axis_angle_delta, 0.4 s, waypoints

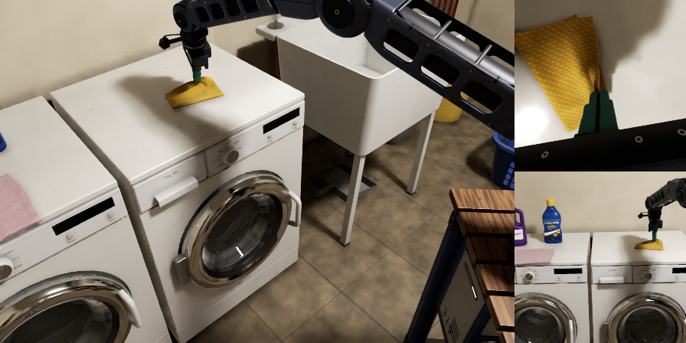R 985 -682 899, 12 -23 -97, 44 -86 25, 2. Camera 661 478 1532, 10 -75 -65, -99 -10 -4

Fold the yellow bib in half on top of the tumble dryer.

position: 0.0 -0.4 0.0; rotation: -0.92 -0.39 0.00 4.3; gripper: 0.0
